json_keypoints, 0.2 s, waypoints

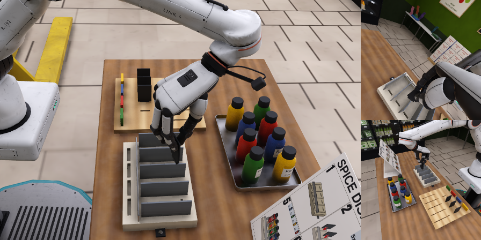R 569 -184 1019, -6 -1 -100, -90 -43 6, 0, tips 21 56 176, 33 77 178, 8 76 178, -14 61 79, -31 60 72. Base. Camera 534 -839 1644, 5 76 -65, 100 -1 6
{"arm": {"points": [575.5, -182.5, 1138.4, 577.5, -180.0, 1018.1, 559.5, -188.6, 1019.3], "thumb": [20.6, 56.3, 176.3], "index": [33.3, 77.1, 177.6], "middle": [7.7, 75.9, 178.1], "ring": [-14.2, 61.0, 79.4], "little": [-31.0, 59.6, 71.9]}, "base": [0.0, 0.0, 0.000]}

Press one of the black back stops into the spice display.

{"arm": {"points": [586.6, -219.3, 1138.6, 589.6, -217.8, 1018.3, 570.5, -223.8, 1019.4], "thumb": [22.9, 82.3, 166.3], "index": [30.8, 65.2, 172.8], "middle": [7.3, 62.0, 171.1], "ring": [-14.8, 60.7, 79.7], "little": [-30.4, 59.6, 71.9]}}
